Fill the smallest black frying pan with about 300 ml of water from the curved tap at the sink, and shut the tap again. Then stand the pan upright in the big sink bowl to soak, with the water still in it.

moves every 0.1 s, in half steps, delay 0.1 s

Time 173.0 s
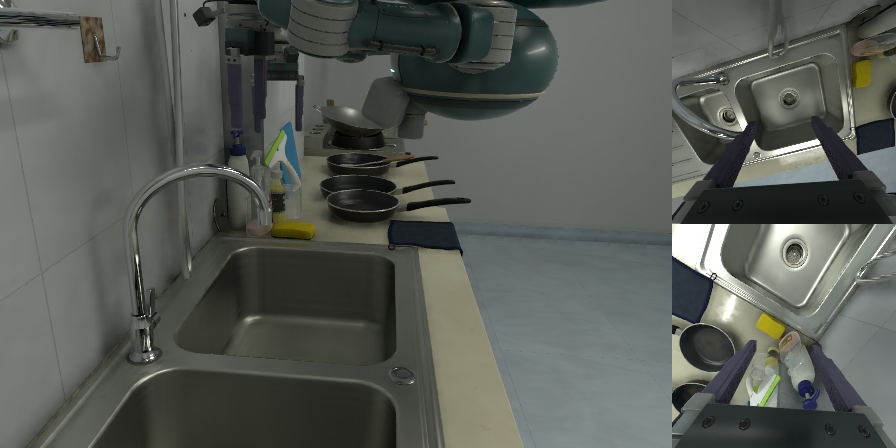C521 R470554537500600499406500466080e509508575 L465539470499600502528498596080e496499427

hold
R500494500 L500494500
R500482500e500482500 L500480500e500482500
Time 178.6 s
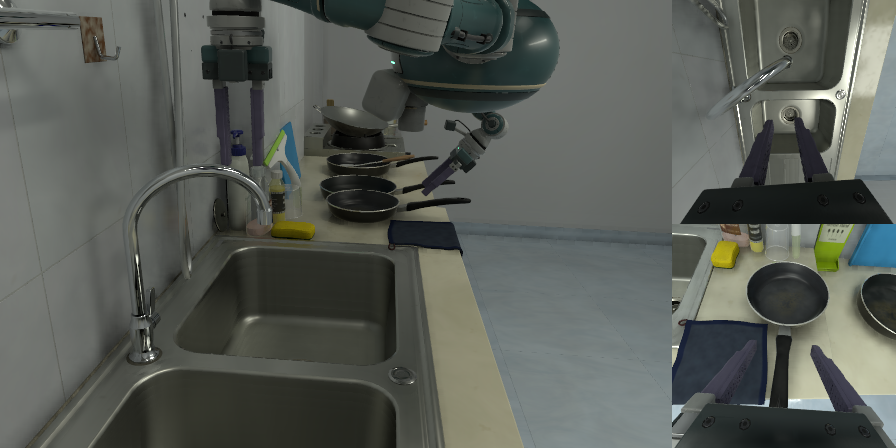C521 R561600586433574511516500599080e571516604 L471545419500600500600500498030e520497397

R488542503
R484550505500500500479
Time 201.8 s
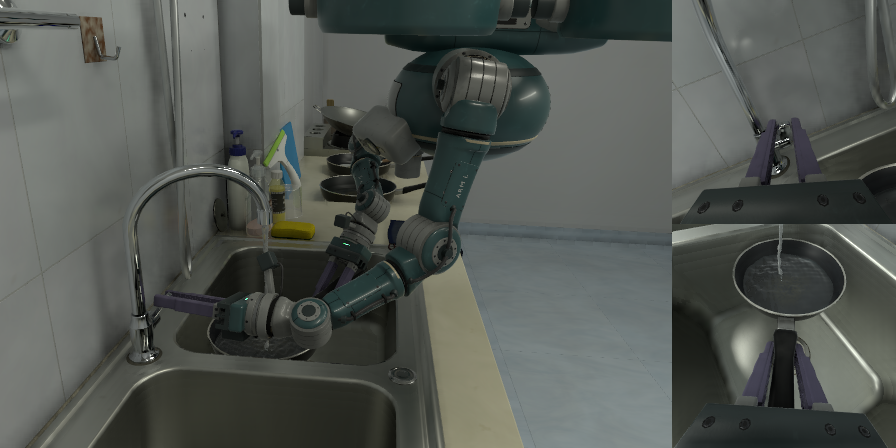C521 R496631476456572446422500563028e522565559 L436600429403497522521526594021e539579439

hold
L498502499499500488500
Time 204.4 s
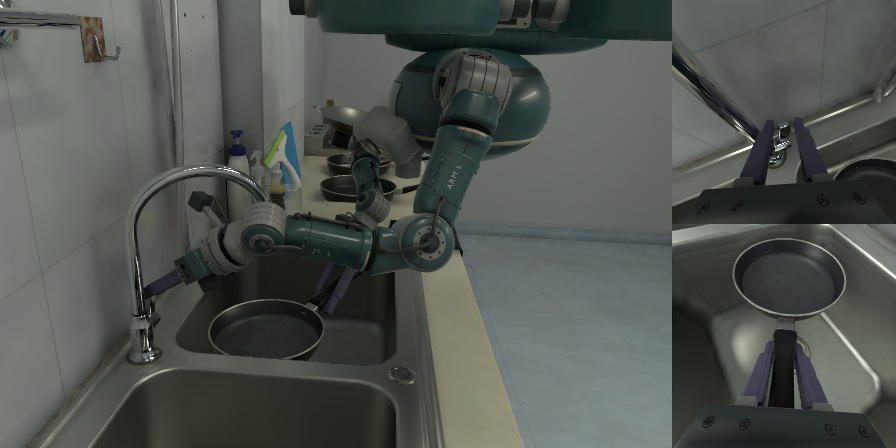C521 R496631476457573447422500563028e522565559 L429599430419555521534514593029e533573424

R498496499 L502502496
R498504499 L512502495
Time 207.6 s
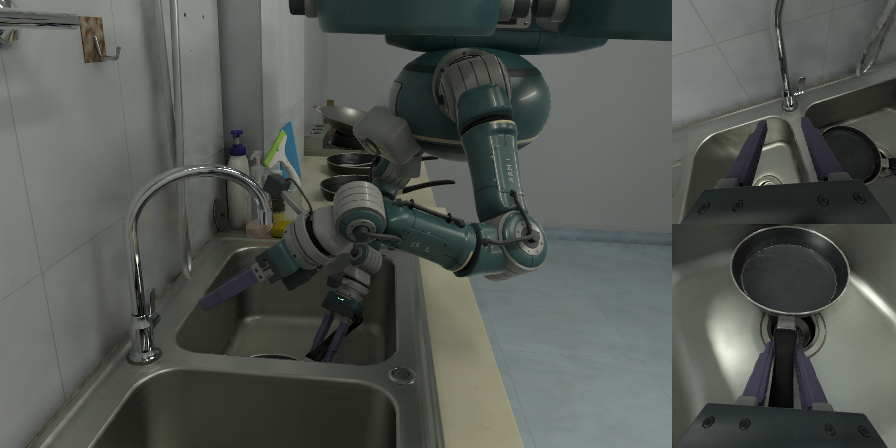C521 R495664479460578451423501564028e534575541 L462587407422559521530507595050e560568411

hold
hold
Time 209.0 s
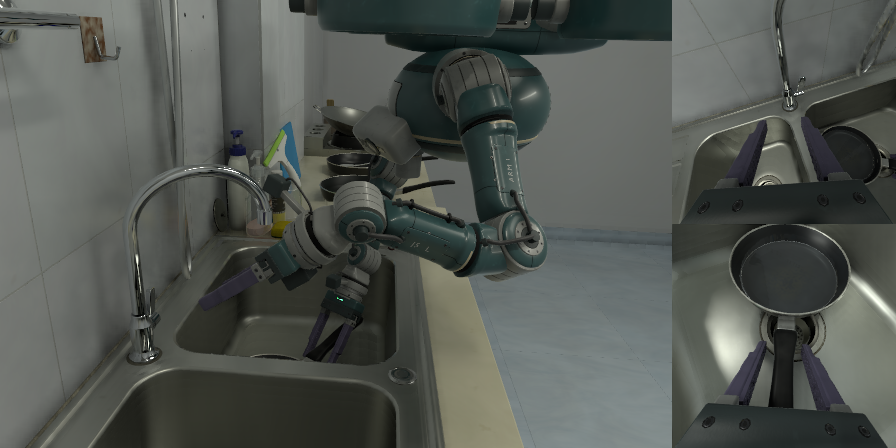C521 R495664479460579453423500564052e533574540 L462587407422559521530507595050e560568411

R500500500500500500503
R501492503
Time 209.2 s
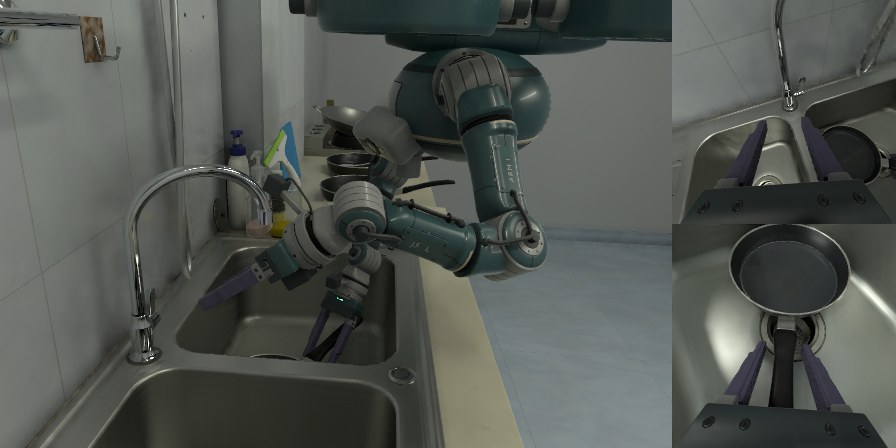C521 R495664479460579453423500564055e533574540 L462587407422559520530507595050e560568411

R503480504500500500505
R505462509
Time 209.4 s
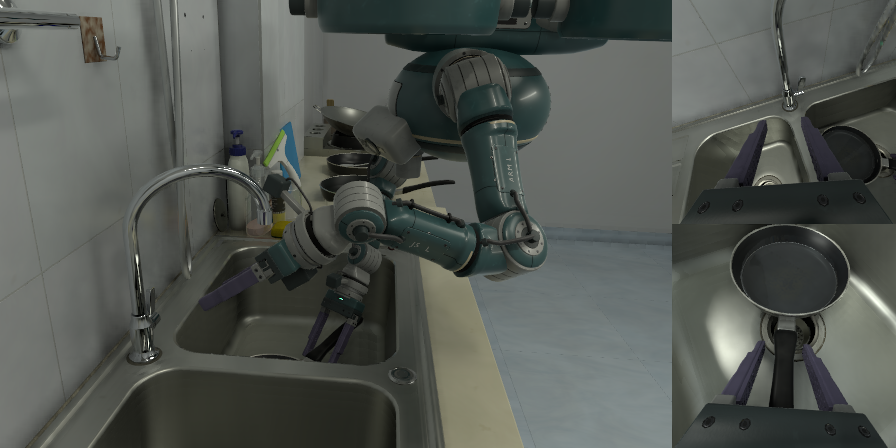C521 R495663479460579453424500564059e533574541 L462587407422559520530507595050e560568411

R505448512498500499506
R496438522497500501500
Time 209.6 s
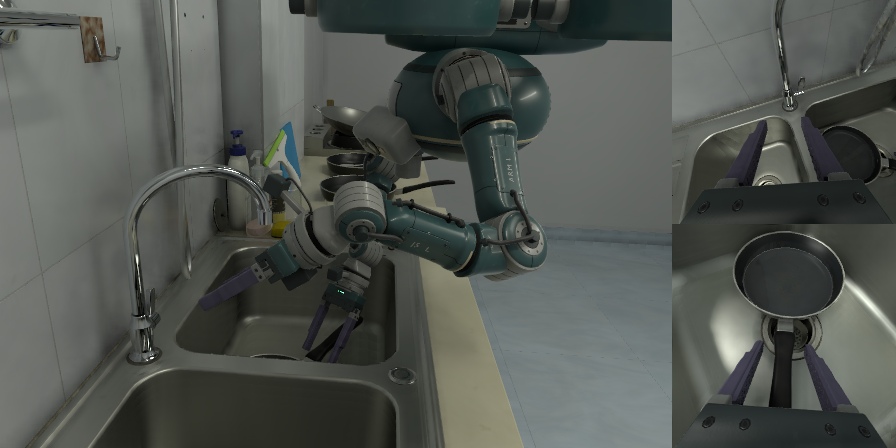C521 R496657480460579453424500564066e528572548 L462587407422559521530507595050e560568411

R480430532496500503505
R461428543496498503500
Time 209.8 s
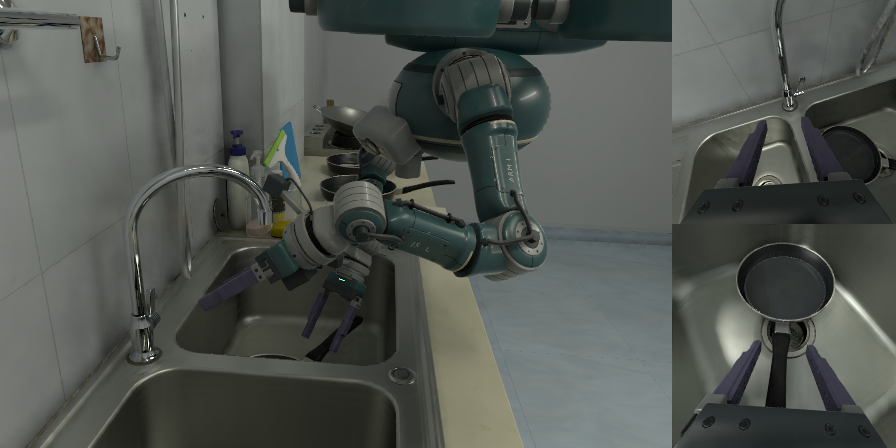C521 R495652482460578452424500564070e527570551 L462587407422559521530507595050e560568411

R444432550496498504505
R437440551494498504500
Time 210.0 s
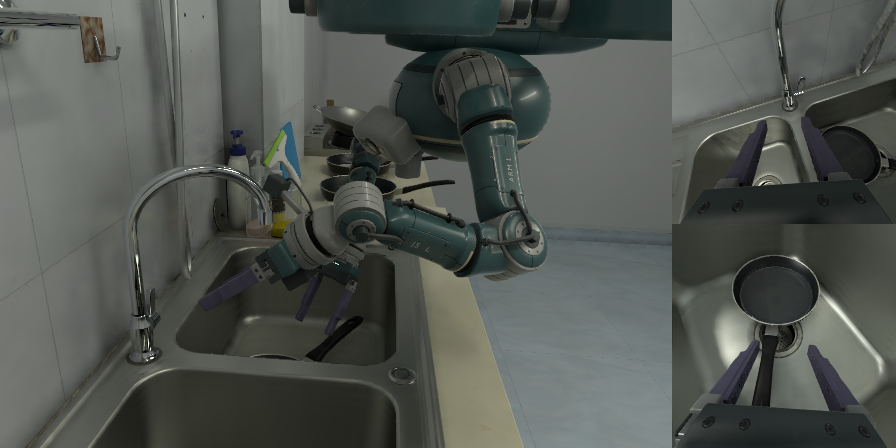C521 R491645487460577451423500564075e523566558 L462587407422559521530507595050e560568411

R440444549494498504503
R446450542496498504500
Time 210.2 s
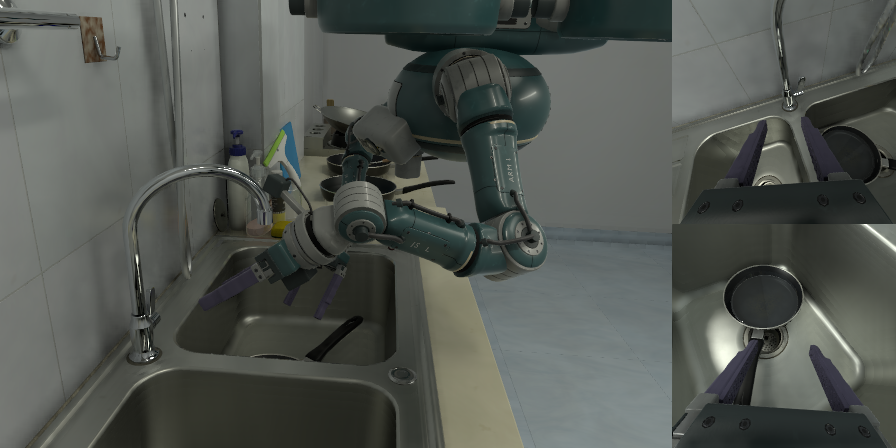C521 R484639492459576449423500564079e520561564 L462587407422559521530507595050e560568411

R455458536496500504500
R464468527
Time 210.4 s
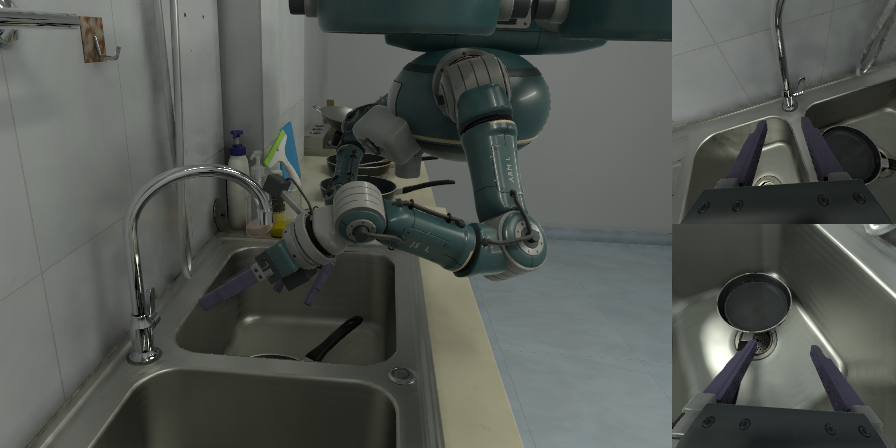C521 R479634496458574448422500563079e517556569 L462587407422559521530507595050e560568411

R474476521497500501500
R486486511
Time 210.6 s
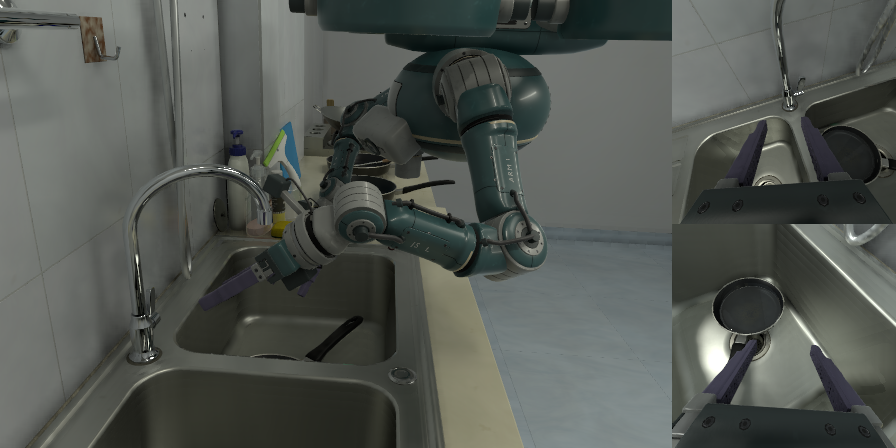C521 R476631499457574448423500563079e517553571 L462587407422559521530507595050e560568411

hold
R499500502
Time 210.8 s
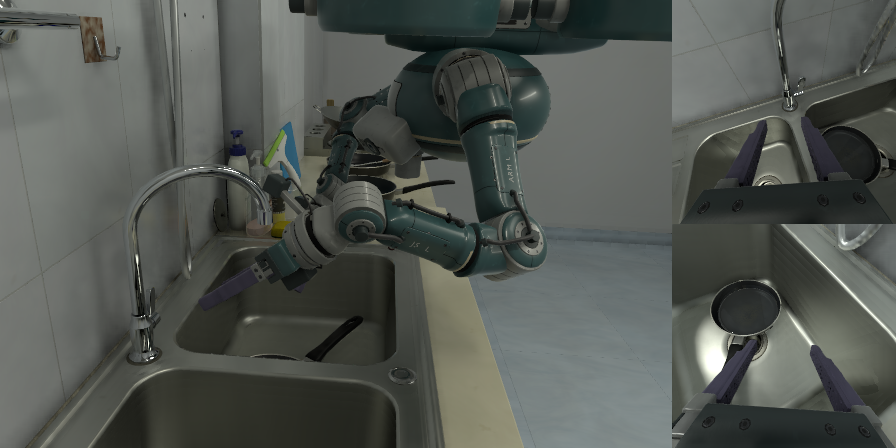C521 R475629500457573447422501563079e516551572 L462587407422559521530507595050e560568411

hold
hold
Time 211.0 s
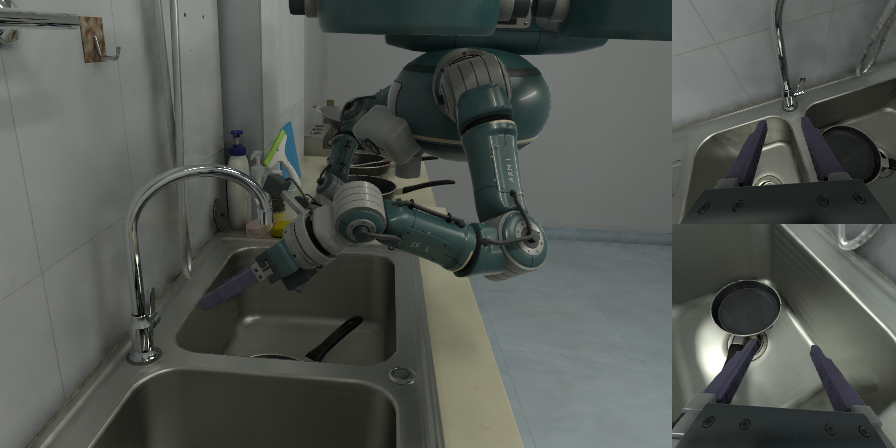C521 R475629500457573447423500563079e516551573 L462587407422559521530507595050e560568411

hold
hold
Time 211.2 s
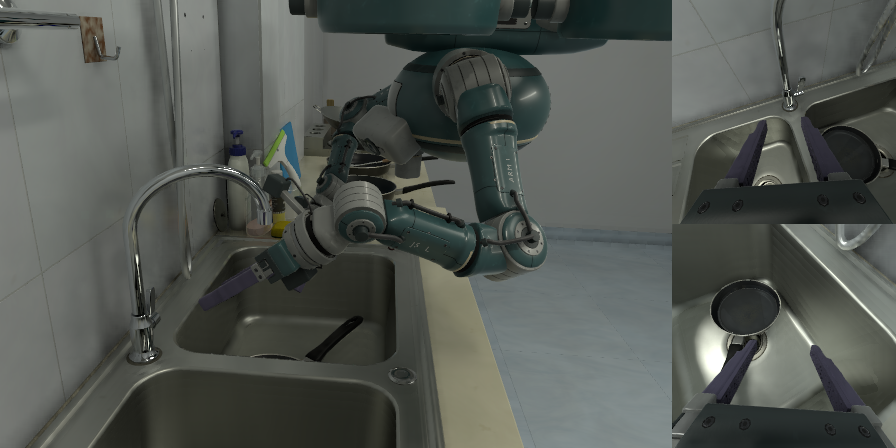C521 R475629500457573447423500563079e516551573 L462587407422559520530507595050e560568411

R501502498
hold
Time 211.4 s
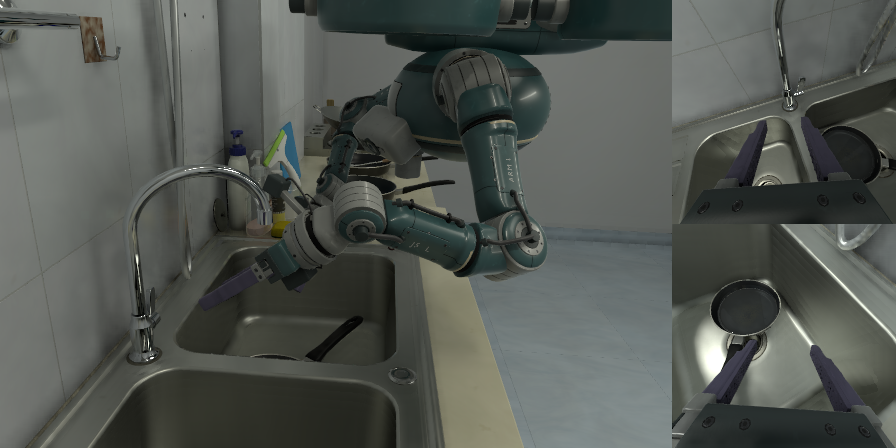C521 R475630500457573447423500563079e516551572 L462587407422559520530507595050e560568411

hold
hold
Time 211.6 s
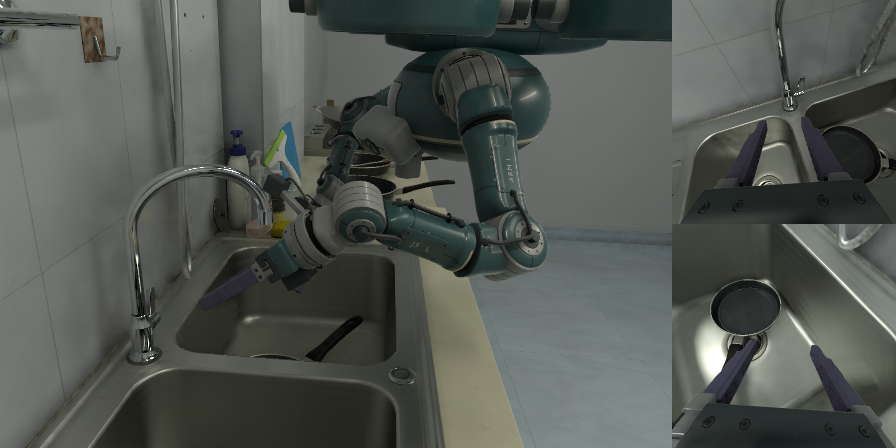C521 R475630500457573447423500563079e516551572 L462587407422559520530507595050e560568411

hold
hold
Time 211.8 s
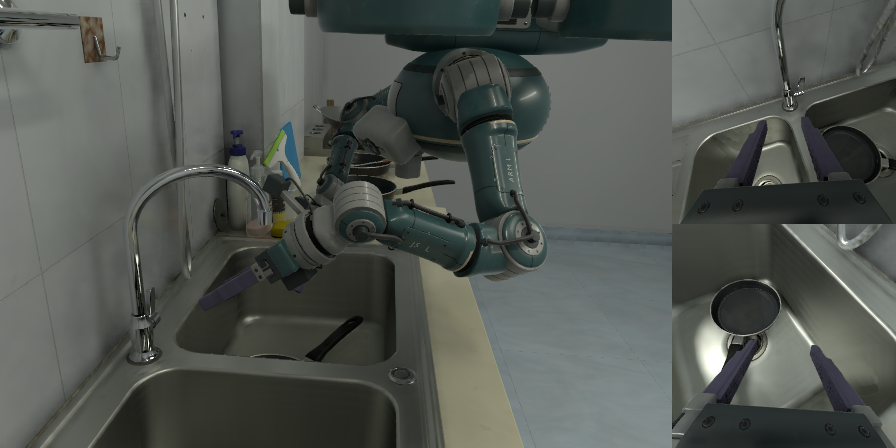C521 R475630500457573447423500563079e516551572 L462587407422559520530507595050e560568411

hold
hold
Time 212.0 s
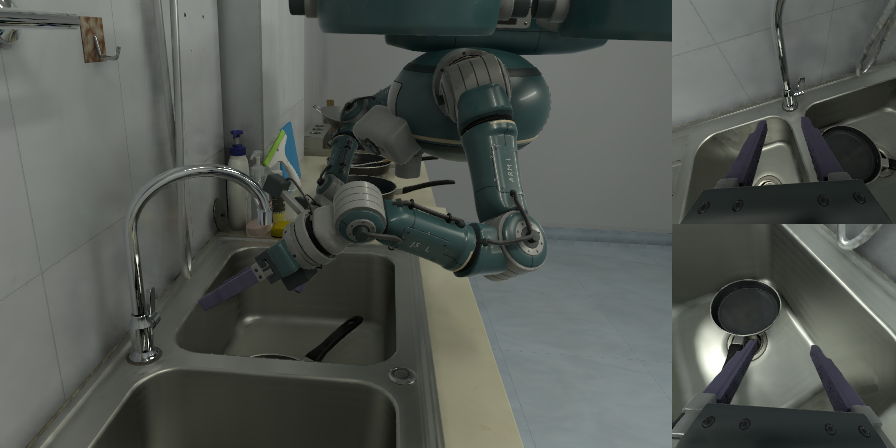C521 R475630500457573447423500563079e516551572 L462587407422559520530507595050e560568411

hold
hold
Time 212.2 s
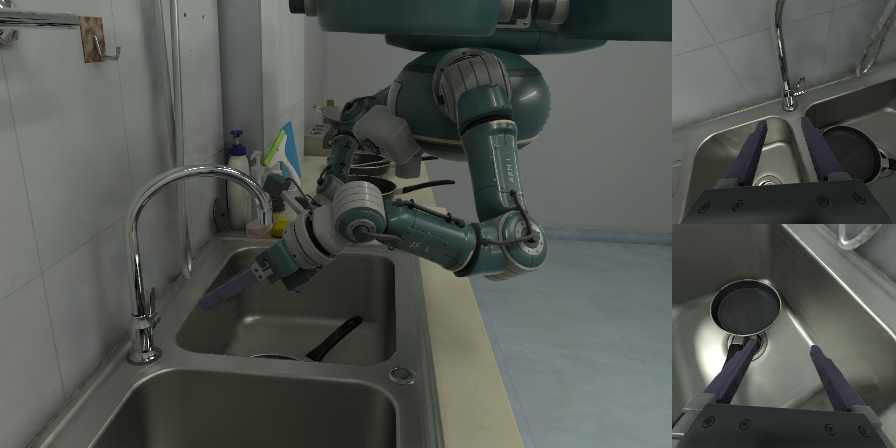C521 R475630500457573447423500563079e516551572 L462587407422559520530507595050e560568411

hold
hold
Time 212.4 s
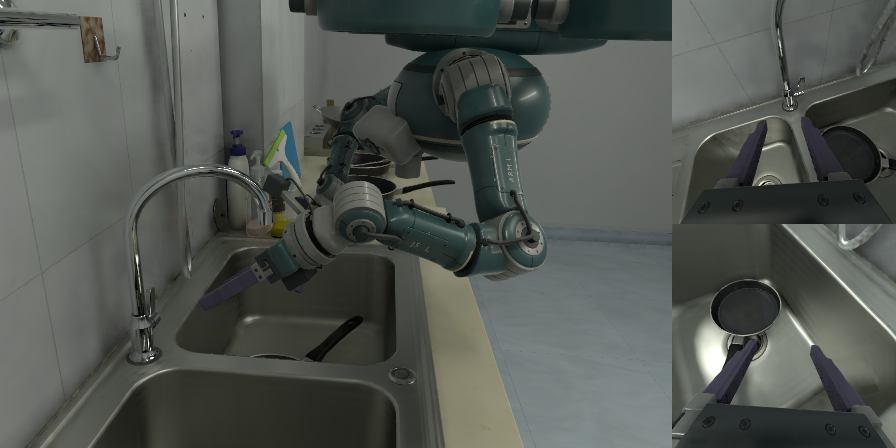C521 R475630500457573447423500563079e516551572 L462587407422559520530507595050e560568411

hold
hold
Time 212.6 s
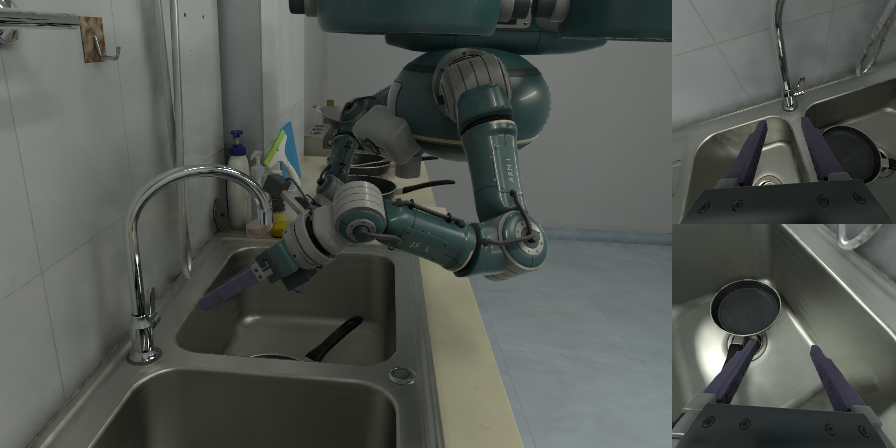C521 R475630500457573447423500563079e516551572 L462587407422559520530507595050e560568411

hold
hold
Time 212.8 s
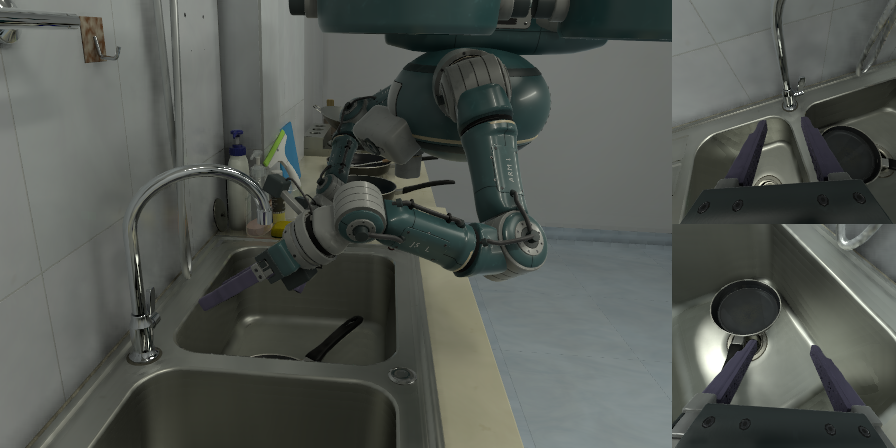C521 R475630500457573447423500563079e516551572 L462587407422559520530507595050e560568411

done
